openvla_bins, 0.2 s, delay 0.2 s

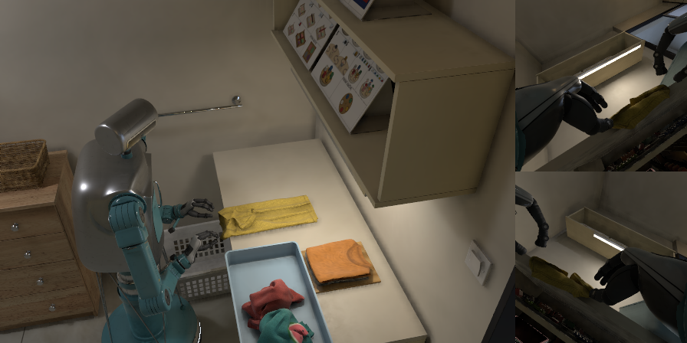R -178 276 1932, 83 -17 54, 15 -85 -50, 19, tips 15 30 124, 21 64 125, 4 64 125. L -209 179 2065, 96 27 -5, -18 76 62, 24, tips 15 -27 124, 21 -66 126, 4 -67 125. Base. Camera 1378, -3 -80 -60

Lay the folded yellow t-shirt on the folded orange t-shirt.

128 129 128 129 128 126 148 128 124 128 128 132 128 128 132 128 128 128 129 128 128 127 150 128 130 128 128 126 128 128 126 128 128 128 128
